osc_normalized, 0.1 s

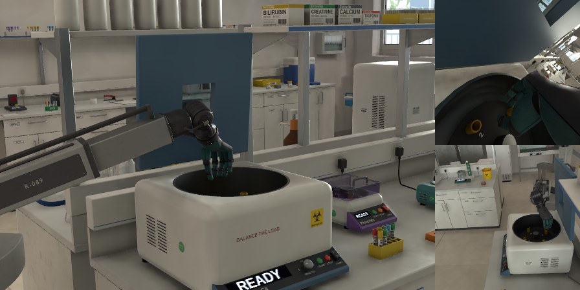R 611 471 1163, 1 1 -100, 29 96 1, 26, tips 15 27 122, 21 68 123, 4 68 123, -12 69 120, -28 71 108. Camera 914 -1189 1585, -17 97 -19, 99 17 -2

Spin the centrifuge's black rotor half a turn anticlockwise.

[-0.013, 0.055, -0.023, -0.004, 0.006, 0.028, 0.45, 0.000, 0.000, 0.000, 0.000, 0.000, 0.000, 0.000, 0.000, 0.000, 0.000, 0.000, 0.000, 0.000, 0.000, 0.000]
